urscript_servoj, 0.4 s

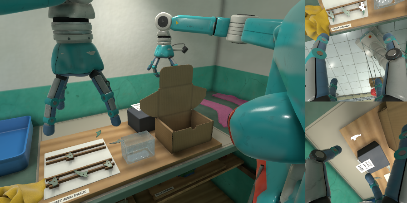R joints 68 77 -57 76 -87 95 122, 500 -496 228, 0 0 -100, 29 96 0, 69, tips 0 -46 123, 96 0 108, 0 36 117, -96 0 108. L joints 91 26 -61 90 -87 102 -7, 419 14 270, 0 0 -100, 0 -100 0, 126, tips 0 73 123, 73 0 123, 0 -73 123, -73 0 123. Torso joints 482. Base. Camera 154 231 415, 45 -81 -37, -88 -48 0
servoj([1.1828, 1.3386, -0.9957, 1.3278, -1.5251, 1.6666, 2.1219]) # right
rq_move(116) # right
set_thumb([0.000, -0.046, 0.123]) # right
set_index([0.096, 0.000, 0.108]) # right
set_middle([0.000, 0.036, 0.117]) # right
set_ring([-0.096, 0.000, 0.108]) # right
servoj([1.5931, 0.4468, -1.0587, 1.5739, -1.5176, 1.7864, -0.1194]) # left
rq_move(0) # left
set_thumb([0.000, 0.073, 0.123]) # left
set_index([0.073, 0.000, 0.123]) # left
set_middle([0.000, -0.073, 0.123]) # left
set_ring([-0.073, 0.000, 0.123]) # left
set_torso([0.482])
set_base([0.000, 0.000, 0.0000])

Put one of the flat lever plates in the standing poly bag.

servoj([0.9985, 1.3813, -1.0138, 1.3642, -1.5401, 1.4751, 2.2971]) # right
rq_move(177) # right
set_thumb([0.000, -0.030, 0.113]) # right
set_index([0.097, 0.000, 0.109]) # right
set_middle([0.000, 0.022, 0.112]) # right
set_ring([-0.097, 0.000, 0.109]) # right
servoj([1.5930, 0.4471, -1.0587, 1.5747, -1.5179, 1.7864, -0.1189]) # left
